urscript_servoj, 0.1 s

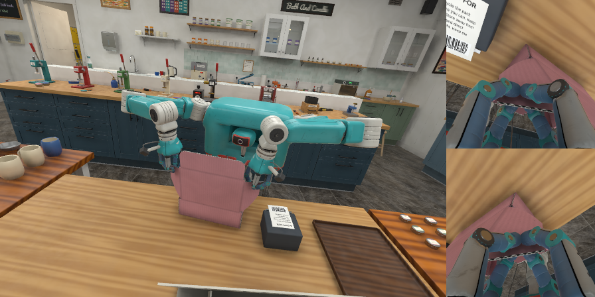R joints 88 61 -67 103 -73 91 50, 444 -205 1000, -8 11 -99, -98 -19 5, 2, tips 0 -8 119, 9 0 120, 0 8 120, -8 0 120. L joints 101 47 -79 100 -69 82 67, 431 91 1000, -7 -11 -99, 99 -9 -5, 3, tips 0 8 119, 9 0 120, 0 -8 119, -8 0 119. Torso joints 397. Base. Camera 1019 99 1387, -89 -20 -41, -26 96 9
servoj([1.5349, 1.0707, -1.1781, 1.7938, -1.2742, 1.5928, 0.8783]) # right
rq_move(251) # right
set_thumb([0.000, -0.008, 0.119]) # right
set_index([0.009, 0.000, 0.120]) # right
set_middle([0.000, 0.008, 0.120]) # right
set_ring([-0.008, 0.000, 0.120]) # right
servoj([1.7574, 0.8192, -1.3806, 1.7391, -1.2118, 1.4310, 1.1724]) # left
rq_move(250) # left
set_thumb([0.000, 0.008, 0.119]) # left
set_index([0.009, 0.000, 0.120]) # left
set_middle([0.000, -0.008, 0.119]) # left
set_ring([-0.008, 0.000, 0.119]) # left
set_torso([0.397])
set_base([0.000, 0.000, 0.0000])

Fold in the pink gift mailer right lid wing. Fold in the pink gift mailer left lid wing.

servoj([1.5551, 1.0701, -1.1921, 1.8251, -1.2853, 1.5866, 1.0526]) # right
rq_move(255) # right
set_thumb([0.000, 0.006, 0.109]) # right
set_index([-0.016, 0.000, 0.100]) # right
set_middle([0.000, -0.017, 0.100]) # right
set_ring([0.016, 0.000, 0.101]) # right
servoj([1.7798, 0.8156, -1.3983, 1.7636, -1.2178, 1.4147, 1.3408]) # left
rq_move(255) # left
set_thumb([0.000, -0.005, 0.110]) # left
set_index([-0.015, 0.000, 0.101]) # left
set_middle([0.000, 0.015, 0.101]) # left
set_ring([0.015, 0.000, 0.101]) # left
set_base([0.000, 0.000, -0.0002])
